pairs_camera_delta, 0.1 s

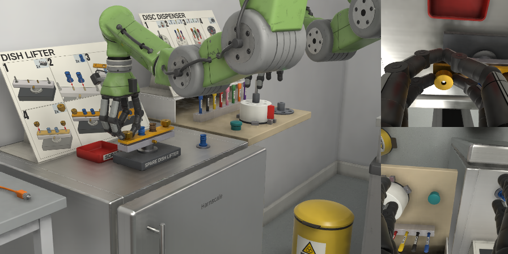R 214 -136 1438, -1 96 27, -53 22 -82, 126, tips 18 -74 147, 18 74 147, -18 74 147, -18 -74 147. L -168 12 1209, -1 96 27, 59 -21 78, 0, tips 19 2 145, 18 -7 146, -18 -18 146, -18 16 146. Base. Camera 422, 1 -96 -27

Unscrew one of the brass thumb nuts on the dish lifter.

R: position x=+0 y=+0 z=+0 rotation rx=+0.1 ry=+0.0 rz=+0.0 | L: position x=-1 y=+0 z=-2 rotation rx=+0.0 ry=-5.3 rz=-1.5 thumb thumb_x=+0 thumb_y=-28 thumb_z=-21 index index_x=+0 index_y=+41 index_z=-32 middle middle_x=+0 middle_y=+42 middle_z=-28 ring ring_x=+0 ring_y=-44 ring_z=-29 | base forward=+0 left=+0 turn_left=+0.0
